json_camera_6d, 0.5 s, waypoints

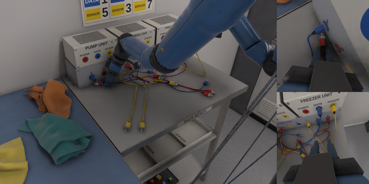R 266 -262 1120, -32 43 85, 82 -32 47, 29. L -142 -49 1097, -42 72 56, 8 -58 81, 20. Base. Camera 629, 2 -81 -59
{"right": {"position": [0.266, -0.262, 1.120], "rotation": [-0.469, -0.848, 0.248, 0.823, -0.317, 0.472], "gripper": 0.029}, "left": {"position": [-0.142, -0.049, 1.097], "rotation": [-0.904, -0.385, -0.188, 0.080, -0.583, 0.809], "gripper": 0.020}, "base": [0.000, 0.000, 0.000]}

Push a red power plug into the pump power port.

{"right": {"position": [0.266, -0.262, 1.120], "rotation": [-0.469, -0.847, 0.249, 0.823, -0.317, 0.472], "gripper": 0.029}, "left": {"position": [-0.142, -0.048, 1.098], "rotation": [-0.904, -0.385, -0.187, 0.081, -0.584, 0.808], "gripper": 0.000}, "base": [0.000, 0.000, 0.000]}
